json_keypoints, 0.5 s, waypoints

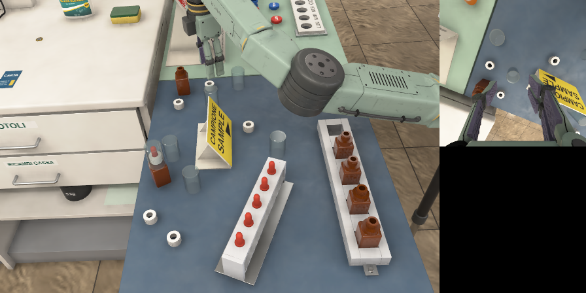R 763 -227 135, -1 0 -100, -42 91 1, 60. Base. Camera 697 639 715, 5 -70 -71, -100 1 -8
{"arm": {"points": [765.1, -226.7, 255.1, 780.4, -263.0, 134.9, 746.6, -190.5, 135.3]}, "base": [0.0, 0.0, 0.000]}

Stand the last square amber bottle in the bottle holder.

{"arm": {"points": [850.5, -291.3, 251.5, 855.1, -331.4, 131.7, 846.1, -251.9, 131.4]}}
